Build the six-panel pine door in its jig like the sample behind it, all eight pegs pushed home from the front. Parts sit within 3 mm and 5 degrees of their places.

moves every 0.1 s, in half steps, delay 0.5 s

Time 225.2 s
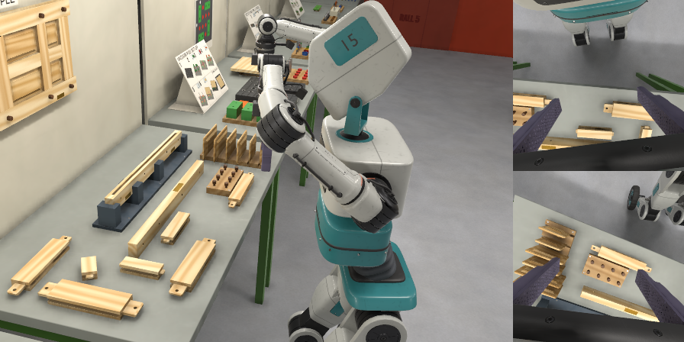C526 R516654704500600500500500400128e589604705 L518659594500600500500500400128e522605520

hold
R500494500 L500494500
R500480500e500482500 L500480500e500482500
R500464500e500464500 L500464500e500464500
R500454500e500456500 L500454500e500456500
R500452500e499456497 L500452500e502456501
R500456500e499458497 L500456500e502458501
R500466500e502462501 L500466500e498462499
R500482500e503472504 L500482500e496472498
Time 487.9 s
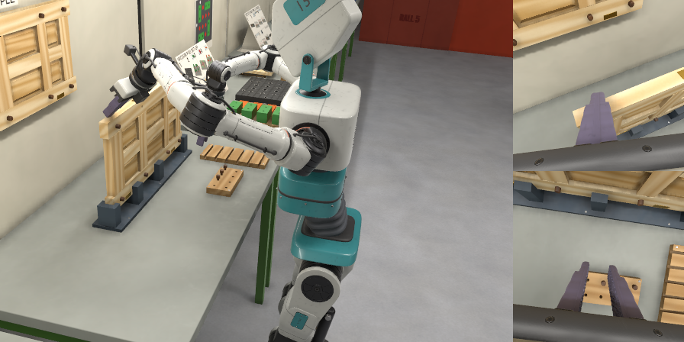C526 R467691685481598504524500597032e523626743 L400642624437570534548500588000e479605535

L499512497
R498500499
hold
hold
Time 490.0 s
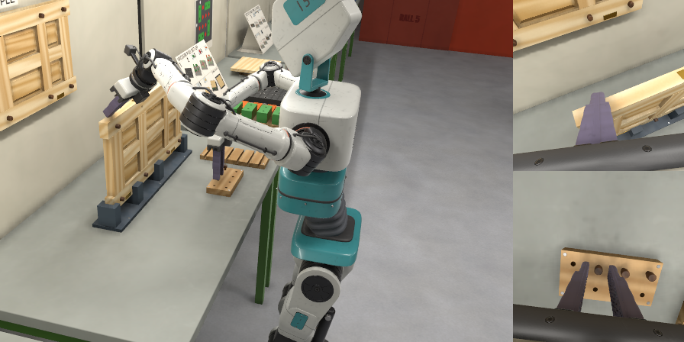C526 R481723688500600500525500597032e525641746 L400642624437570534548500588000e479605535

hold
hold
hold
R500498500
R500480500
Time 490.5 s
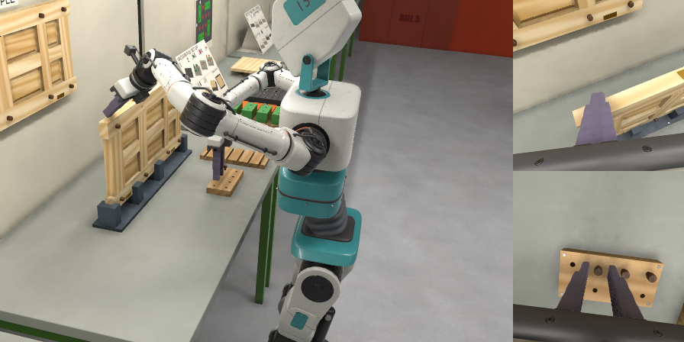C526 R480723688500600500525500597032e525641746 L400642624437570535548500588000e479605535

R500462500
R500452500
R500452500
R498470499
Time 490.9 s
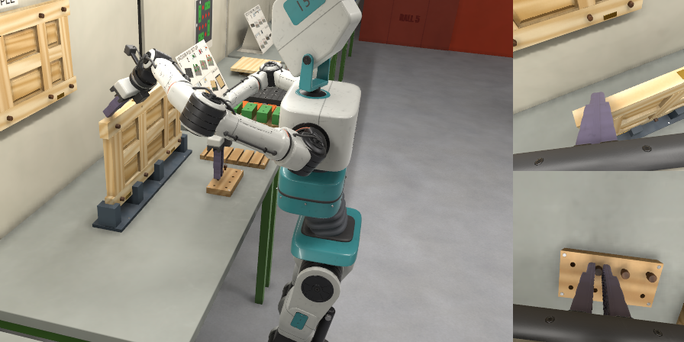C526 R480723688500600500525500597013e525641746 L400642624437570535548500588000e479605535

R498490499
hold
hold
R481466492505500516500
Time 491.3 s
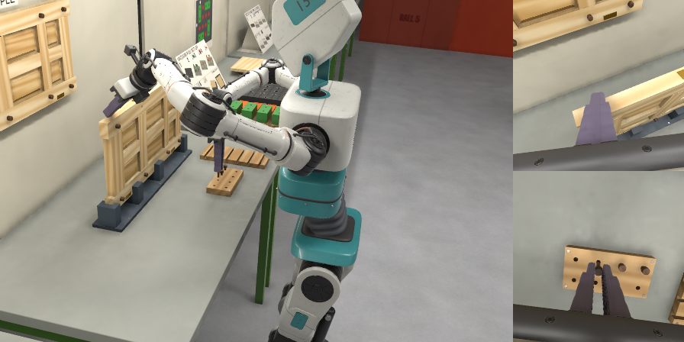C526 R481714688500600500525500597013e526638747 L400642624437570535548500588000e479605535

R466432484509500534500e503460499
R456416476512500545500
R450418471512500550500
R445422468513500552500
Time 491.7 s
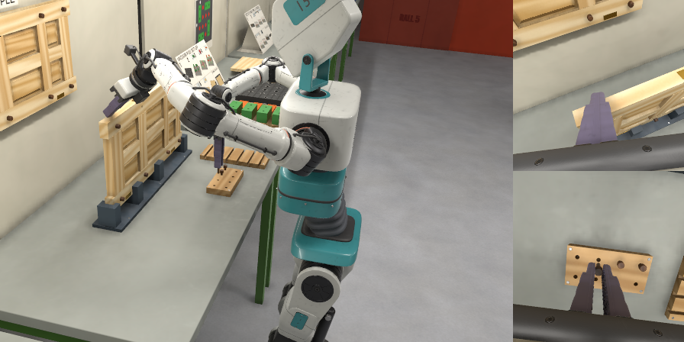C526 R481712688500600500525500597013e526636747 L400642624437570535548500588000e479605535

R445426466515500553500
R445428466515500553500
R444430465513498552500
R443434467513498552500
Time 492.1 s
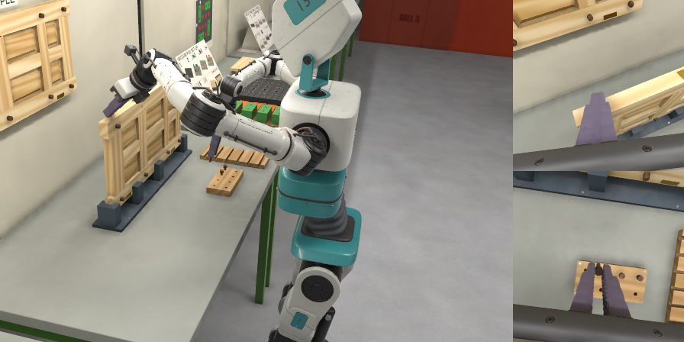C526 R473697684473596507525500597013e526630746 L400642624437570534548500588000e479605535

R442434469514500555500
R440434468514500555500
R437434469515500553500e458486439
R432436470515500553500e461488441
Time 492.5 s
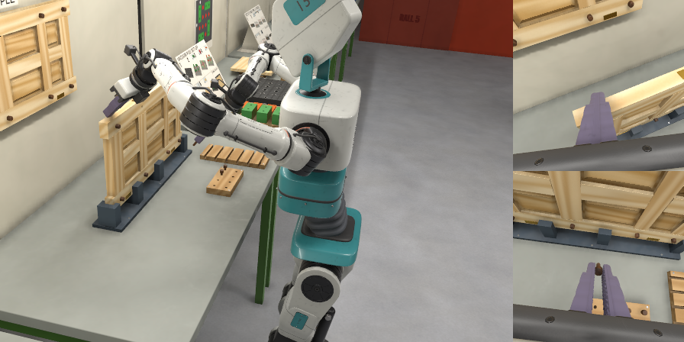C526 R461681676438577516525500597013e519623740 L400642624437570534548500588000e479605535

R428438473513500552500e467496444
R426446481511500547500
R431456488511498540500
R458474493507498522500
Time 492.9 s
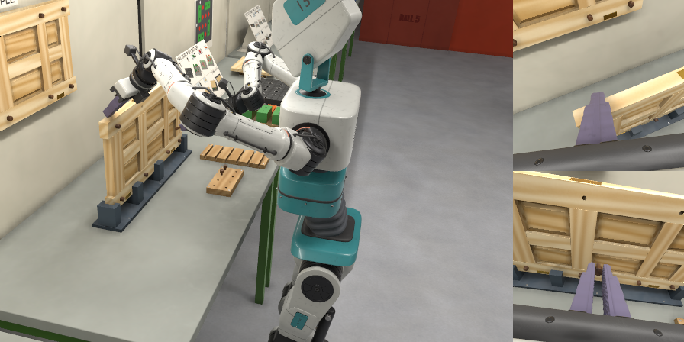C526 R449666669413544522524500597013e510620729 L400642624437570534548500588000e479605535

hold
R499500502500500500500
hold
R495502502500500500500
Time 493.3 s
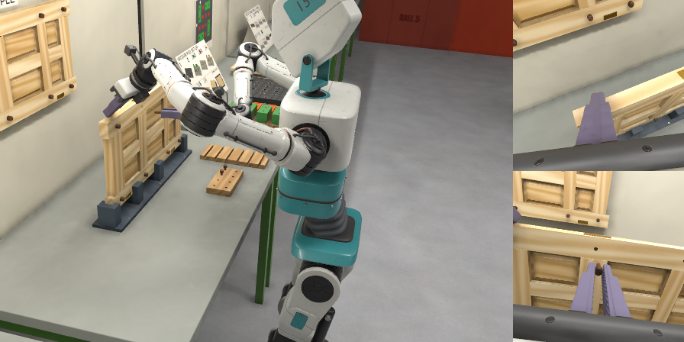C526 R431652664403503525525500597013e502619715 L400642624437570534548500588000e479605535

R483504507
R472504510
R473502508
R477500506500500500500
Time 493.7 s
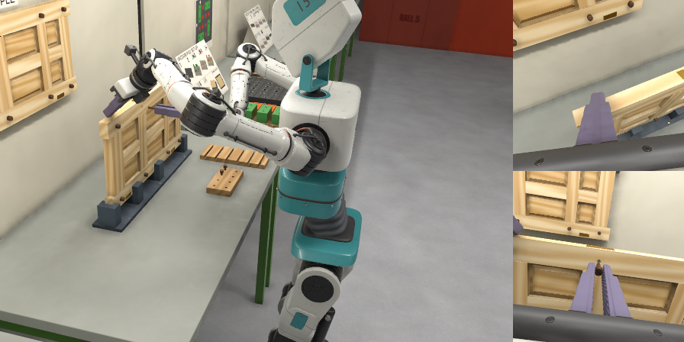C526 R430651663403500524524500597013e502619715 L400642624437570534548500588000e479605535

R479500505
R478502507
R476502507
R476502507
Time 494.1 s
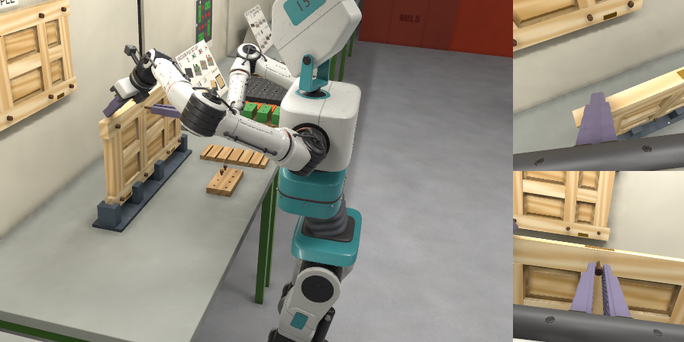C526 R426651665403500524524500597013e502619715 L400642624437570534548500588000e479605535

R478502507
R484502505
hold
R496502503
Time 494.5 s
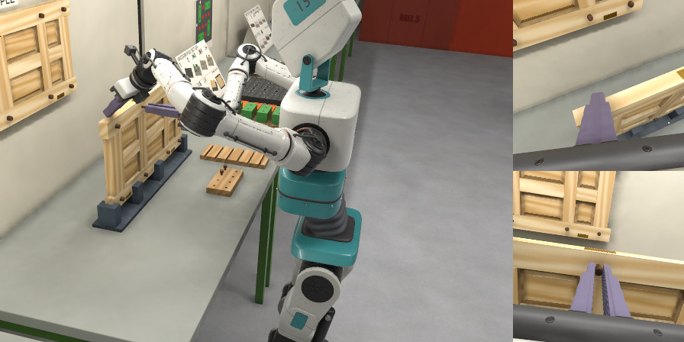C526 R421651665403500524524500597013e502619716 L400642624437570535548500588000e479605535

hold
hold
R497502501500502500510
hold
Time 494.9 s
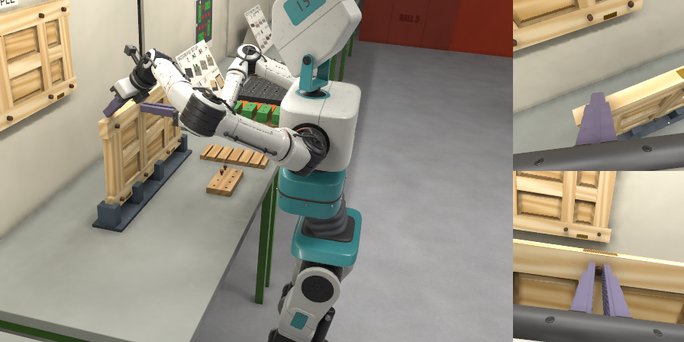C526 R418651666403500524524500597013e502620716 L400642624437570535548500588000e479605535

hold
hold
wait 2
R517504498498500499500
R550506491493498496500e504494505
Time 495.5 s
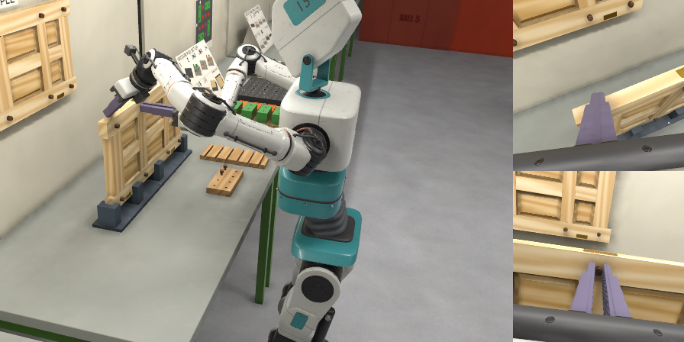C526 R418651666403500525525500597013e502620716 L400642624437570535548500588000e479605535

R570516492482496491500e510500519
R571530504467496485500e519510540
R562540515455498478500
R555544520452498475500
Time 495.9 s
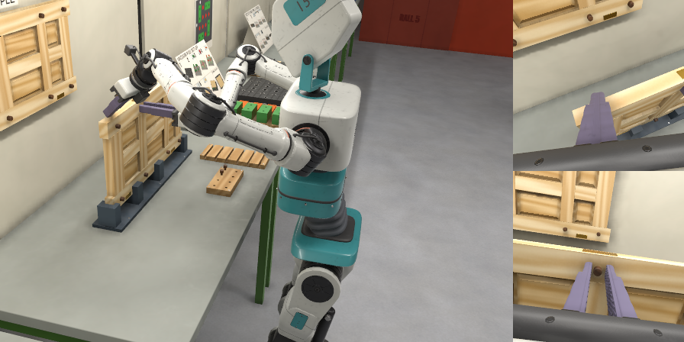C526 R418651667403500525525500597023e502620716 L400642624437570535548500588000e479605535

R549544522452500475500
R547544523454504475500
R544544524455506474500
R541546524456508472500
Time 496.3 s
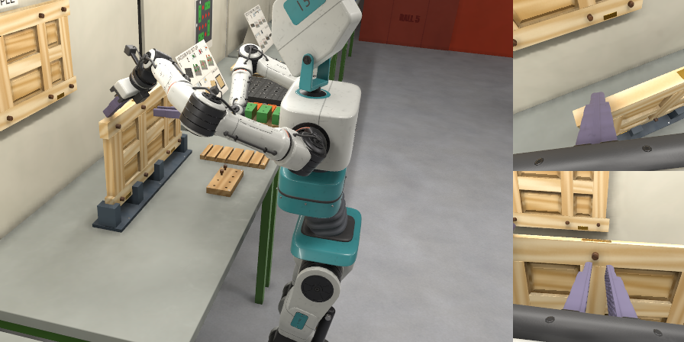C526 R433656666403513521523516596023e506622724 L400642624437570535548500588000e479605535

R541546524456510472500
R540546526457512470500
R538546527460514469509
R538546527462516469500
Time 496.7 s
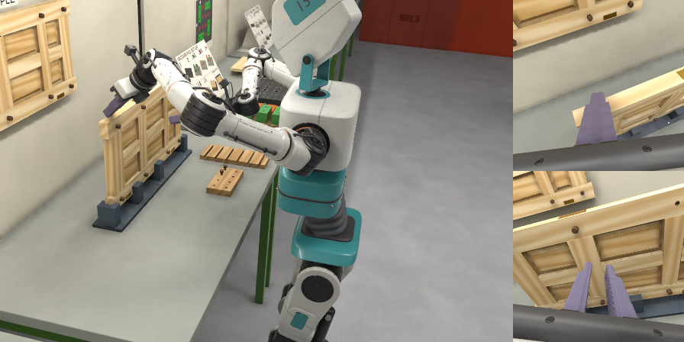C526 R444665671408537513530544585023e516628738 L400642624437570535548500588000e479605535

R539546525462518469500
R538546527463520467500
R538548527466522466500e549508524
R537548529469522465500e546508520
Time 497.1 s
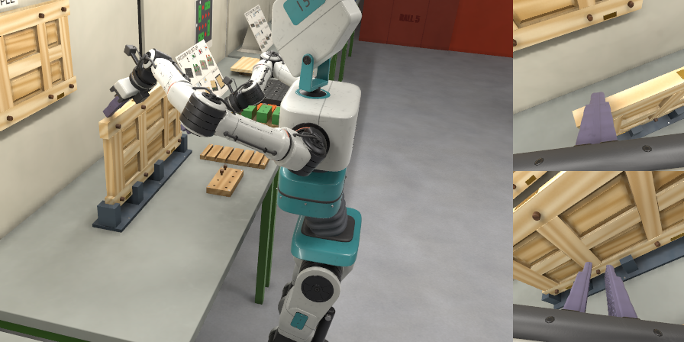C526 R452674676418557505545559567023e525632746 L400642624437570535548500588000e479605535

R537550529470524463500e540506515
R538552527472526463500e532512513
R538552527474526463500e528514508
R537554529477526463500
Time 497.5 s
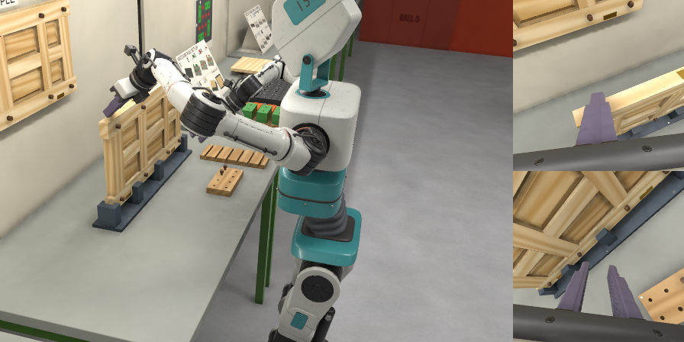C526 R461684682434575496567561541032e537636753 L400642624437570535548500588000e479605535

R537556529481528460500
R536560526481528458500
R533562522484528462500
R530560521488524467500
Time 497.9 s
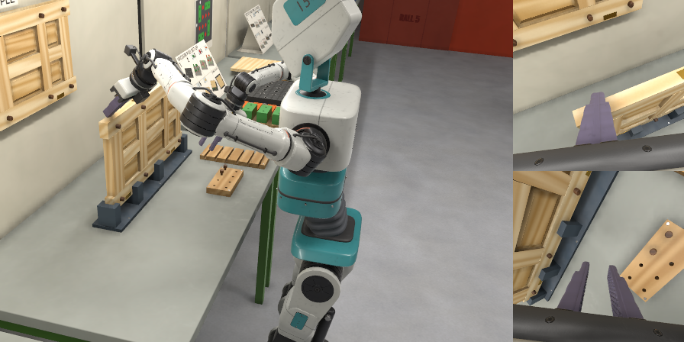C526 R470695688455588487587547514032e546638757 L400642624437570535548500588000e479605535

R522544514493516476500
R509520505497508489500
hold
hold
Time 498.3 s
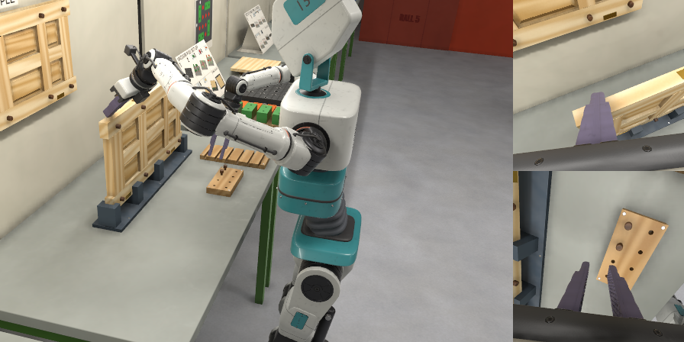C526 R478707694479595479598519488032e549641758 L400642624437570535548500588000e479605535

hold
R500514500
R500526500
R500530500501500498500
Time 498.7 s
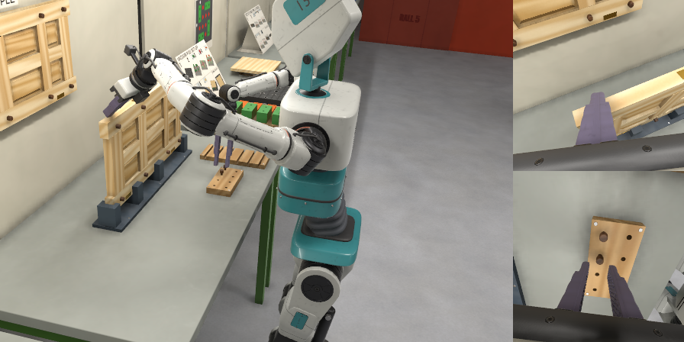C526 R483717697494596474597500475032e548644757 L400642624437570535548500588000e479605535

R498528499
R498516499
hold
hold
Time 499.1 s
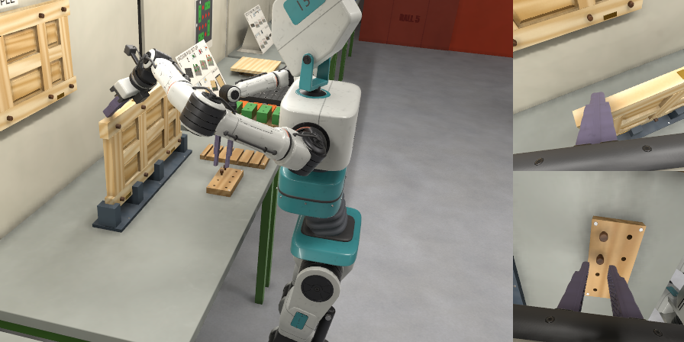C526 R483718697493596474597500475032e548644757 L400642624437570535548500588000e479605535

R500500500500498500468
hold
hold
hold
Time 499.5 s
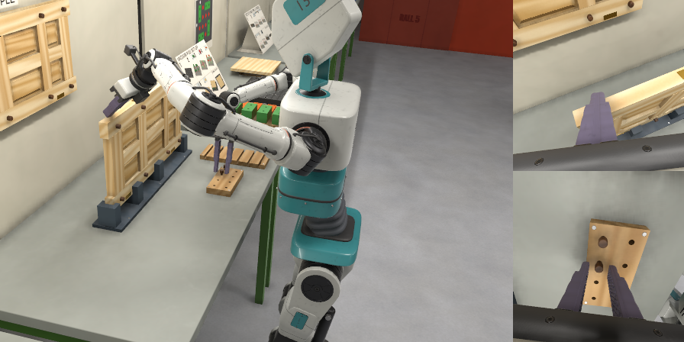C526 R483723697494597475597499475032e547646757 L400642624437570535548500588000e479605535

R497502501
hold
R500490500
R500470500
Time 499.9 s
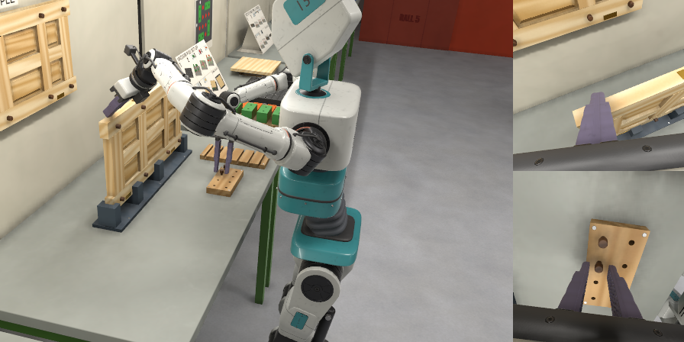C526 R483723697494597474597499476019e547646757 L400642624437570534548500588000e479605535

R498454499
R498450499e501476503
R498460499 Le501498503
R500480500
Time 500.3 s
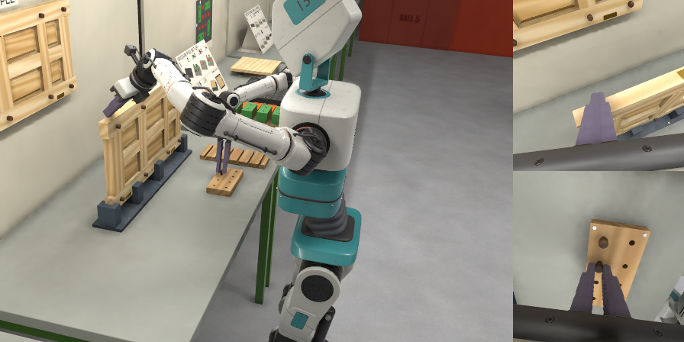C526 R483723697494597474597499476013e547646757 L400642624437570534548500588000e479605535

hold
hold
hold
hold
